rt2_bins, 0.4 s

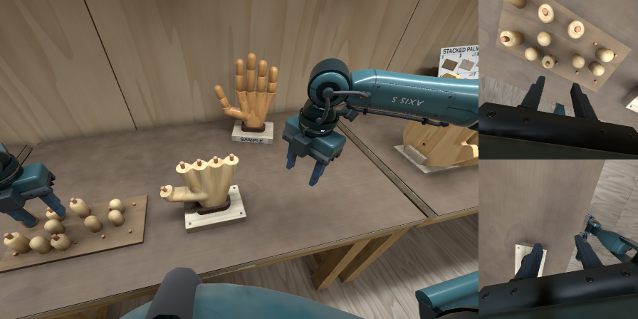R 399 -240 202, 0 0 -100, -91 -42 0, 56. L 456 333 150, 0 0 -100, 21 -98 0, 45. Base. Camera 109 -20 556, 70 -17 -69, -24 -97 0

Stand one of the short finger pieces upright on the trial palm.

0 128 128 128 128 128 128 126 127 134 120 128 128 187 150 128 128 128
